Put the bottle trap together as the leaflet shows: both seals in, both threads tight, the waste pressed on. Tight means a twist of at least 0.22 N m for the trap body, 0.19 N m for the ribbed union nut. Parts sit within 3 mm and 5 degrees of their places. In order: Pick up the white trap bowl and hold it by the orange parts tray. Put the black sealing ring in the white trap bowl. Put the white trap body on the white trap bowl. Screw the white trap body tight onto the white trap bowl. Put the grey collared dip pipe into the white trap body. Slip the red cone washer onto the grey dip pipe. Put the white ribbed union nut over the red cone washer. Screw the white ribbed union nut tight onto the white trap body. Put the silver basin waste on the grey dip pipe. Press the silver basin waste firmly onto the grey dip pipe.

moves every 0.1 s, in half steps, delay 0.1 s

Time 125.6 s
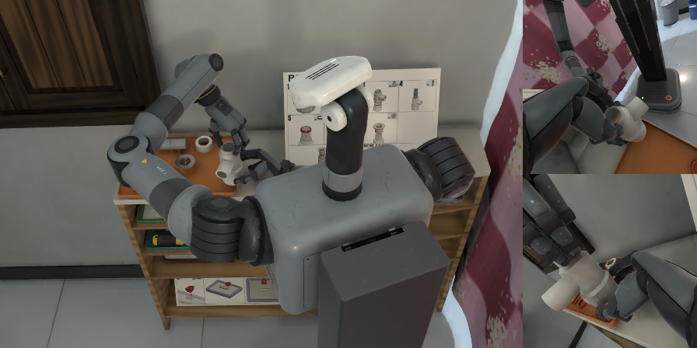C549 R465818526405530488487499599051t517512624i527580625m506578625r486542557e591781478 L461792526498600499416499554031t521479624i526429625m506433624r486457556e419731461

Lt497464487m500514495
hold
hold
Lt499468490i499518495m500513495
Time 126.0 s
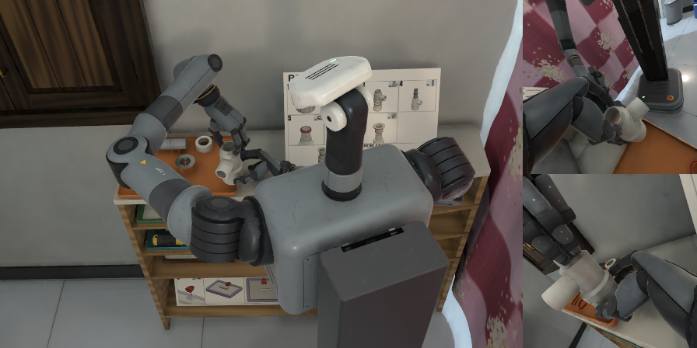C549 R465818527405530489488498599051t518512624i527580625m506578625r486542557e591782477 L461792526498600499414499551031t518478623i526429625m506432624r486457556e419731460

Lt499485497i500508498m500506498
Lt501500500i500499500m500500501
Lt500501500m500499500
Lt499501500i500498500m500498500
Lt499501499i500498500m500497499
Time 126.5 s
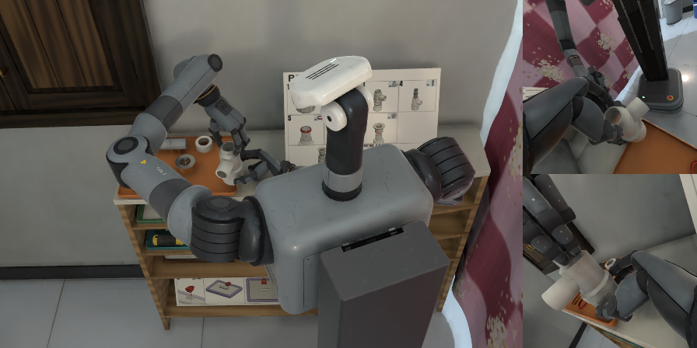C549 R465818526405530489488498599051t517512624i527580625m506578625r486542557e591782478 L461792526498600499414499551035t519481624i526428625m506432625r486457556e419731460

Lt500502499i500496500m500496500
Rt504538490i499481497 Lt499507499i501491500m500490500r500502504
Lt499510500i501490500m500488500r500501505
Lt499506500i501494500m500491500r500500506
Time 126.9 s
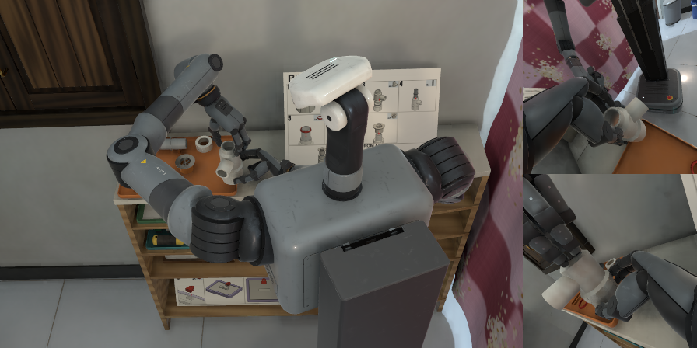C549 R465818526405530488487498599051t518512624i527580625m506578625r486542557e591781478 L461792526498600499414499551047t518486623i526421625m506424624r487459558e419731460

Lt499502500r500501506
hold
Lt499499500r500501503
L500484500500498500500r500500502
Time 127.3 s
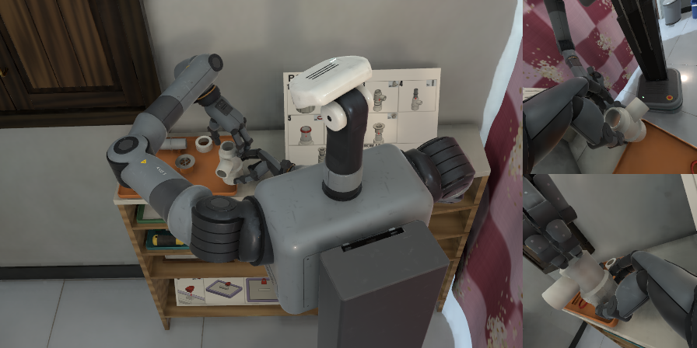C549 R465818526405530488487499599051t518512624i527580625m506578625r486542557e591781478 L461792526498600499414499551056t517490623i527417625m506418624r487460565e419731460

L498464499500496500500
L489450507501478498500
L479448516503450497500
Rt503538490i499481497 L466462524504434495500e457478458
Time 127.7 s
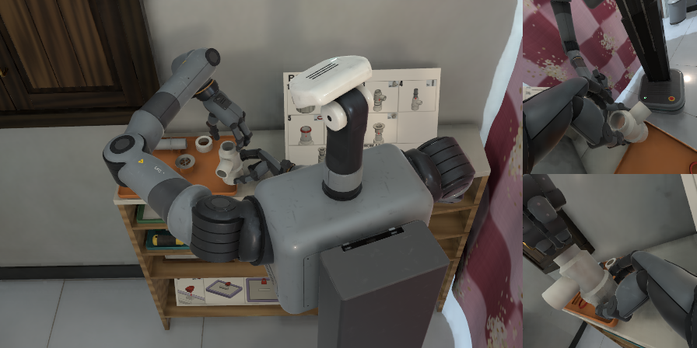C549 R465818526405530488487499599051t518512624i527580625m506578625r486542557e591781478 L460784528498600500409499540056t517490623i527417625m506417624r487460567e414728457

L458482530504428495500t500498500i500501500m500501500
L456498536504428495500t500496500i500502500
L456508539504428495500t500499500i500501500
L456516539504428495500t500497500i500501500m500501500
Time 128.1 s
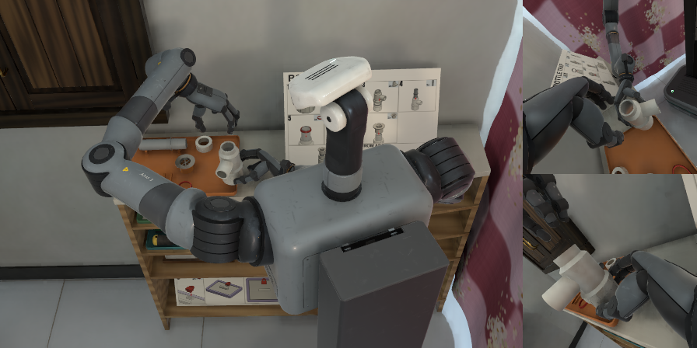C549 R465818526405530488487499599051t517512624i527580625m506579625r486542557e591781478 L453780534501600502400501495053t517488623i527418625m506418624r487460567e408726450

L455520538504430495500t501493500i500503500m500503500r500500499e477498465
L453526536504430495500t500498500r500501500e480494467
L453532539505428497500t500495500i500503500m500503500r500500499e485494477
L452540541505428497500t500501500i500501500m500501500r500500501e490498487
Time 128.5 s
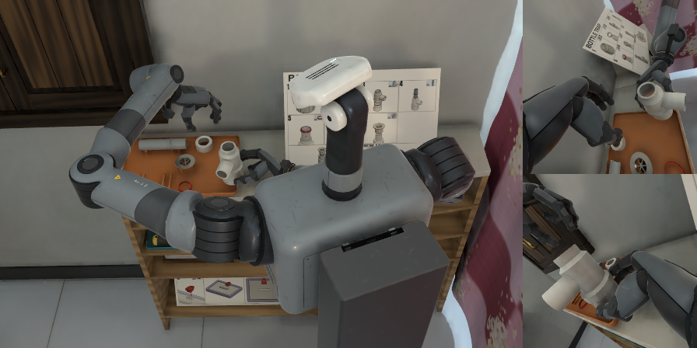C549 R465818526405530488487499599051t517512624i527580625m506579625r486542557e591781479 L441785544502600505421505439046t517483623i526421625m506421624r487460566e403725442

L450544544505430497500t500499500i500502500m500501500
L447554550505430497500t500493499i500505499m500504499r500500499
L445566555505430497500t500499500i500502500m500503500r500500499
L445578555505438497500t500495500i500503500m500503500
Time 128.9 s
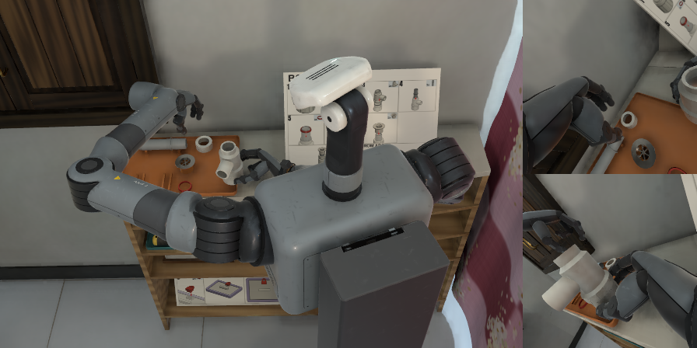C549 R465818526405530488487498599051t517512624i527580625m506579625r486542557e591781478 L431794552502600508457508410042t517481623i526423625m506422624r487460567e403726441

L448586548504448498500t500503501i500499501m500500501r500500501
L463578531503462500500
L483562514503478503500i500499500
L495538503503490503500t500502500
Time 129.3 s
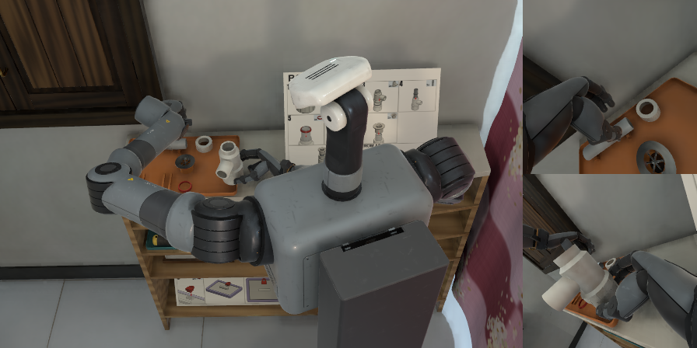C549 R465818527405530488487499599051t517512624i527580625m506579625r486542557e591781478 L421810562501599510494510401040t517481624i526424625m506424625r487460567e409738447

hold
hold
hold
hold
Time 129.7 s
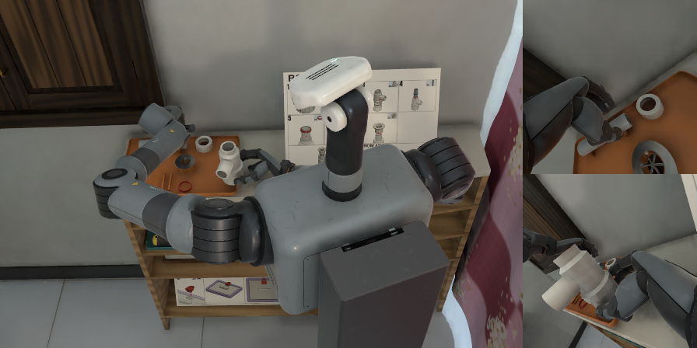C549 R465818526405530488487499599051t517512624i527580625m506579625r486542557e591781478 L420815563500599512499511401042t517482624i526424625m506424625r487460567e410742447

L500500500
L500504500
L497518500
L496532502
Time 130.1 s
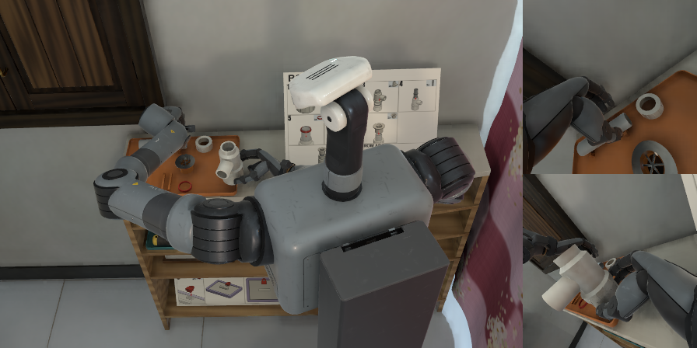C549 R465818526405530488487499599051t517512624i527580625m506579625r486542557e591781478 L420816563500599512499512401042t517482624i526424625m506424625r487460567e411742448

L496536505
L499532504
L499524502
L502514501
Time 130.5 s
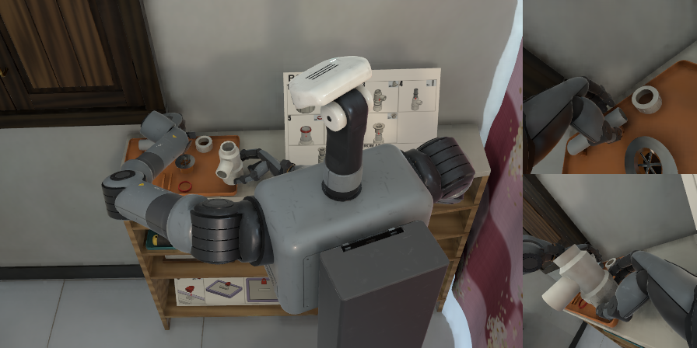C549 R465818527405530488487499599051t517512624i527580625m506579625r486542557e591781478 L419823564500599511498511401042t517482624i526424625m506424625r487460567e414746450

hold
hold
L500500500
Lt500496500i500504500m500504500
Lt500490500i499510500m500510500
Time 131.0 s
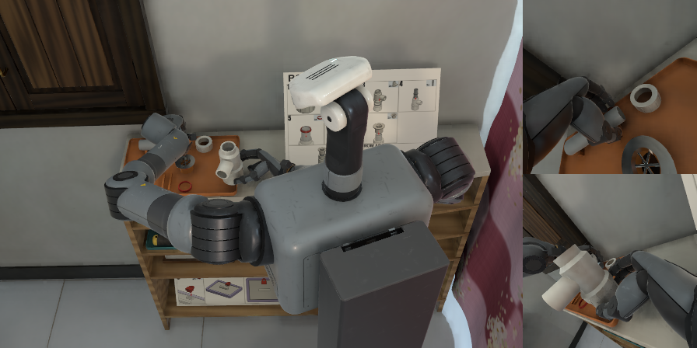C549 R465818526405530488487499599051t517512624i527580625m506579625r486542557e591781478 L419824564500599512499512401040t517482624i526425625m506425625r487460567e415747450

Lt500488500i499512500m500512500
Lt500495499i500502499m500503499
Lt502483496i500506498m500507497r500500498
Lt503470490i499512496m500512494r500500497
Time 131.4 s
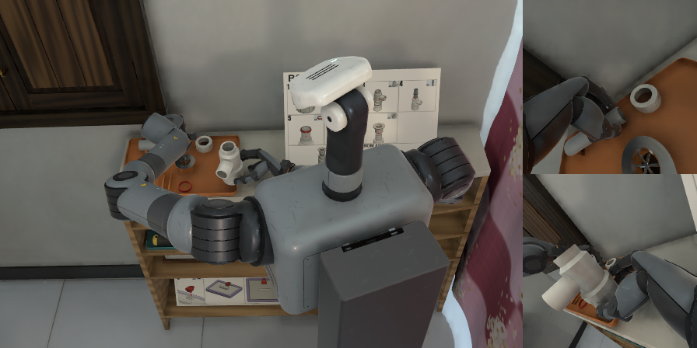C549 R465818526405530488487499599051t517512624i527580625m506579625r486542557e591781478 L419824564500599512499512401028t517476624i525432625m506432625r487460567e415747450

Lt504466487i499517495m500516493
Lm500516493r500500497
Lt504466486i498519494m500518492r500500497
L500500500
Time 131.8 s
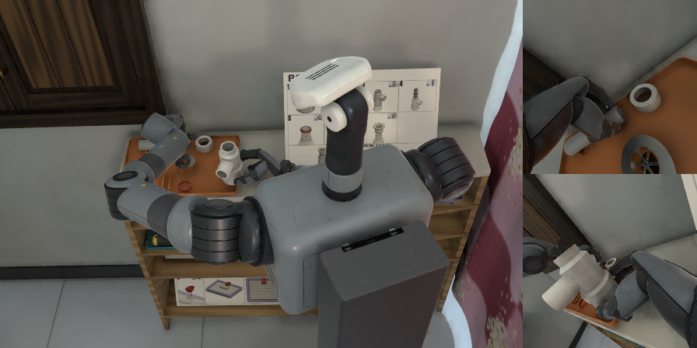C549 R465818526405530488487499599051t517512624i527580625m506579625r486542557e591781478 L419824564500599511499511401024t517473623i525432624m506432624r487460562e415747450

Lr500500497
hold
Lt504468487i499517494m500517493r500500497
Lt504469488i499517495r500499497
hold
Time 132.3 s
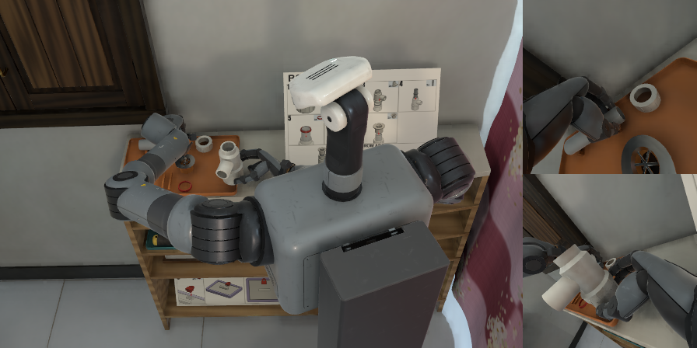C549 R465818526405530488487499599051t517512624i527580625m506579625r486542557e591781478 L419824564500599512499512401024t516473623i525432624m506432624r487460559e415747450

Lt504470489m500516494r500499499
Li499516495r500499499
Lt504471489r500498499
Lt504472490
L498490499
L501474498
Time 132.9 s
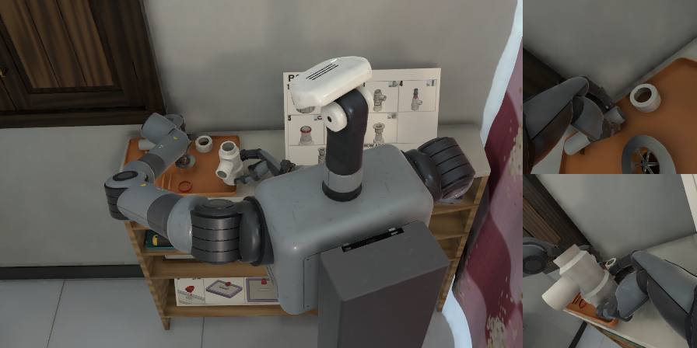C549 R465818526405530488487499599051t517512624i527580625m506579625r486542557e591781478 L419824564500599511499511401024t516473623i525432625m506432625r486457556e414746450

L505454497501500496500
L508442491499500489500t504473490i499515495m500515494e475462486
L521428478500500476500e465454476
L536416467500500463500e459450462
